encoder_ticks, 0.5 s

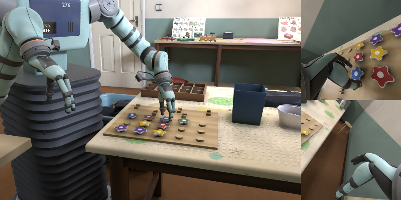R joints 23 15 -7 140 68 -149 82, 419 -197 170, 0 0 -100, 100 0 0, 81, tips 13 -10 103, 18 89 104, 3 89 105. L joints 26 43 -33 114 50 -76 47, 471 172 33, 0 0 -100, -91 41 0, 30, tips 13 -10 105, 13 -68 105, 6 -36 62. Torso joints 195. Base. Camera 936 -476 364, -61 73 -32, 77 64 0
2309,2223,1968,3640,2822,356,2982,81,13,-10,103,18,89,104,3,89,105,2342,2535,1677,3347,2619,1178,2587,30,13,-10,105,13,-68,105,6,-36,62,195,0,0,2048

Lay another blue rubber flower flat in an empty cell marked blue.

2309,2223,1968,3640,2822,356,2982,81,13,-10,103,18,89,104,3,89,105,2336,2530,1673,3337,2606,1194,2578,30,13,-10,105,13,-69,105,6,-36,62,195,0,0,2048
